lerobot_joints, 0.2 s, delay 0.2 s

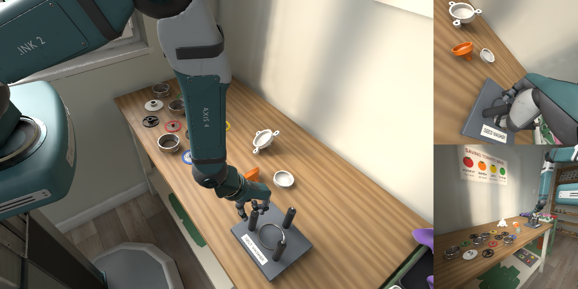R joints 22 59 120 -37 -19, 500 -173 91, -2 -20 -98, 99 -12 0, 21, tips 13 21 124, 16 70 125, 7 44 66. Torso joints 823. Camera 258 -436 718, 30 62 -72, 90 -44 0
{"j1.pos": 21.9, "j2.pos": 58.7, "j3.pos": 119.7, "j4.pos": -37.0, "j5.pos": -19.0, "grip.pos": 22, "thumb_x.pos": 13.2, "thumb_y.pos": 21.0, "thumb_z.pos": 123.6, "index_x.pos": 15.6, "index_y.pos": 70.4, "index_z.pos": 125.0, "middle_x.pos": 6.7, "middle_y.pos": 43.8, "middle_z.pos": 65.8, "t1.pos": 823.5}

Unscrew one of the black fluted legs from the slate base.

{"j1.pos": 22.1, "j2.pos": 58.7, "j3.pos": 119.6, "j4.pos": -36.7, "j5.pos": -19.1, "grip.pos": 18, "thumb_x.pos": 15.2, "thumb_y.pos": 23.0, "thumb_z.pos": 124.6, "index_x.pos": 15.3, "index_y.pos": 69.8, "index_z.pos": 125.0, "middle_x.pos": 5.8, "middle_y.pos": 41.8, "middle_z.pos": 75.2, "t1.pos": 823.3}
